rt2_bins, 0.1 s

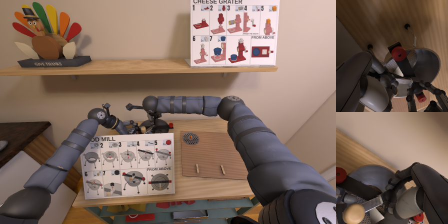R 635 -147 196, 0 1 -100, 93 -38 0, 20, tips 15 29 125, 23 63 125, 6 64 126, -10 43 56, -22 42 51. L 618 -69 199, -5 -97 -22, -11 -22 97, 0, tips 21 -44 81, 17 -48 125, 6 -43 75, -10 -40 66, -22 -39 60. Base. Camera 131 -34 641, 75 -31 -58, -39 -92 0

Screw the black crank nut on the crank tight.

0 128 128 128 129 129 89 243 128 128 128 128 128 128 128 128 128 128 128 128 128 128 128 128 128 128 128 128 128 255 128 128 128 128 128 128 128 128 128 128 128 128 128 128 128 128 128 128
